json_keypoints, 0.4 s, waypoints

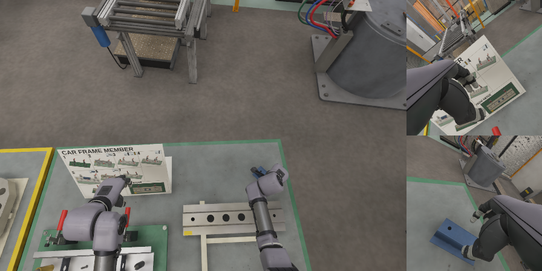R 456 -320 69, 0 0 -100, 67 -75 0, 33, tips 15 13 124, 23 79 126, 5 44 74, -11 40 66, -27 38 60. L 341 281 262, 0 0 -100, -100 0 0, 44, tips 15 -17 124, 23 -76 125, 5 -76 125, -11 -40 66, -27 -37 59. Base. Head 0 64. Camera 222 0 985, 44 0 -90, 0 -100 0
{"right": {"points": [456.0, -320.0, 189.1, 438.7, -300.0, 69.1, 473.9, -339.4, 69.1], "thumb": [15.0, 13.4, 124.4], "index": [23.4, 79.0, 126.0], "middle": [5.0, 43.6, 74.3], "ring": [-11.3, 40.1, 66.1], "little": [-27.1, 37.7, 59.7]}, "left": {"points": [340.8, 281.2, 382.1, 309.3, 280.9, 262.0, 372.9, 280.7, 262.2], "thumb": [14.7, -17.4, 124.4], "index": [23.1, -76.3, 125.5], "middle": [5.0, -75.9, 125.0], "ring": [-11.3, -40.2, 65.8], "little": [-27.0, -37.4, 59.4]}, "base": [0.0, 0.0, 0.000], "head": [-0.001, 1.116]}

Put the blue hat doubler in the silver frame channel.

{"right": {"points": [455.3, -319.7, 148.6, 440.9, -297.0, 28.7, 470.2, -341.4, 28.5], "thumb": [15.2, 12.9, 124.4], "index": [23.3, 79.2, 126.0], "middle": [5.0, 43.7, 74.8], "ring": [-11.3, 40.0, 65.5], "little": [-27.0, 37.7, 59.0]}, "left": {"points": [340.8, 281.4, 382.1, 309.2, 281.0, 262.1, 373.0, 280.8, 262.2], "thumb": [14.8, -17.1, 124.7], "middle": [5.0, -75.7, 124.9], "ring": [-11.4, -40.2, 65.9], "little": [-27.3, -37.6, 59.2]}, "base": [-0.2, 0.2, 0.000], "head": [0.002, 1.116]}
